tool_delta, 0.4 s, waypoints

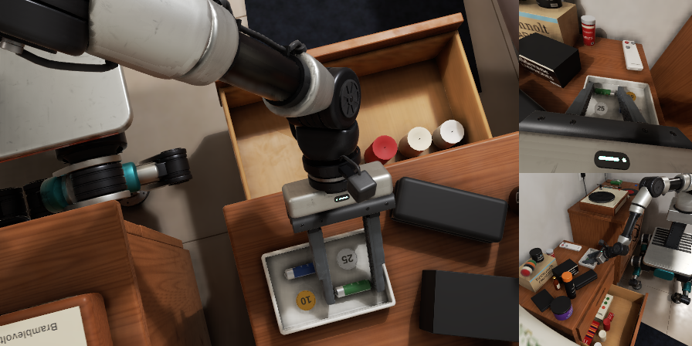R 128 815 -23, 20 58 -79, -97 0 -25, 57. Camera 1376, 0 99 16, 100 0 0

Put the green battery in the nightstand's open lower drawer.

R500500500501501499483
